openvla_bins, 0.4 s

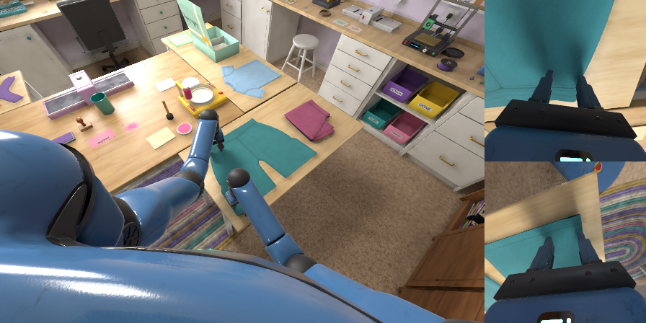R -13 178 831, 0 53 85, -85 44 -28, 46. L -136 -59 979, -1 53 85, -94 28 -18, 46. Base. Head 18 58. Camera 825, 0 -53 -85

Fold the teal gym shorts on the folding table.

128 129 130 128 128 128 125 128 128 129 128 128 128 125 128 128 128 128 128
